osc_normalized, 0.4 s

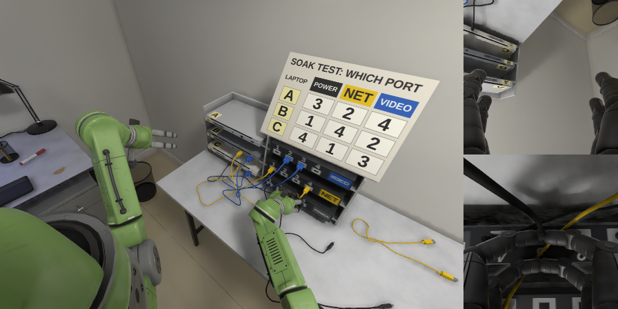R 665 33 864, 83 -23 -50, 27 96 0, 5, tips 19 -10 131, 18 11 131, -18 5 129, -18 -5 130. L 497 520 1111, 71 25 -66, -34 94 -1, 126, tips 19 74 147, 18 -74 147, -18 -74 147, -18 74 147. Base. Head 25 41. Camera 107 39 1535, 68 31 -66, 42 -91 0

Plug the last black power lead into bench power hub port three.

[0.009, -0.003, 0.022, -0.046, -0.166, -0.005, 1.00, 0.001, 0.007, -0.006, 0.000, 0.000, -0.006, 0.000, -0.007, -0.006, 0.000, 0.006, -0.006, 0.000, 0.000, 0.000, 0.000, 0.000, 0.000, -1.00, 0.000, 0.000, 0.000, 0.000, 0.000, 0.000, 0.000, 0.000, 0.000, 0.000, 0.000, 0.000, 0.000, 0.000, 0.000, 0.000, 0.000]
